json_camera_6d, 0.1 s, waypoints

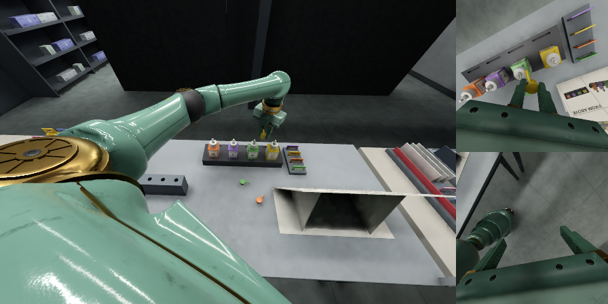R 549 377 -69, 0 66 75, 77 48 -42, 110. L 152 -75 644, -2 66 75, 77 49 -40, 24. Base. Head 39 49. Camera 636, 0 -66 -75
{"right": {"position": [0.549, 0.377, -0.069], "rotation": [0.633, -0.580, 0.512, 0.774, 0.475, -0.419], "gripper": 0.110}, "left": {"position": [0.152, -0.075, 0.644], "rotation": [0.636, -0.570, 0.520, 0.771, 0.491, -0.405], "gripper": 0.024}, "base": [0.000, 0.000, 0.000], "head": [0.686, 0.851]}

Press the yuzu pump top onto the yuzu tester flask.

{"right": {"position": [0.547, 0.375, -0.069], "rotation": [0.633, -0.582, 0.510, 0.774, 0.474, -0.420], "gripper": 0.110}, "left": {"position": [0.151, -0.075, 0.644], "rotation": [0.645, -0.567, 0.513, 0.764, 0.499, -0.410], "gripper": 0.000}, "base": [0.045, -0.056, 0.063], "head": [0.668, 0.846]}
